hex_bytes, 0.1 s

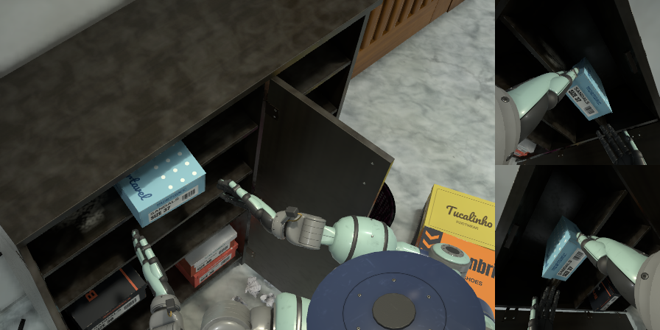R 22 1617 758, -96 14 -23, -18 31 93, 30, tips 55 104 74, 27 144 97, 5 153 102, -18 142 101. L -77 1633 691, 51 7 86, 85 -16 -49, 29, tips 55 -104 75, 26 -144 97, 4 -153 102, -18 -145 97. Camera 2688, 5 87 48, 100 -5 0

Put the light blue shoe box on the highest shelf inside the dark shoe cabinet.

7FA7DF82E81080A7F9B18800800800800800800800800800800800800800800800800800800B2E800800800800800800800800800800800800
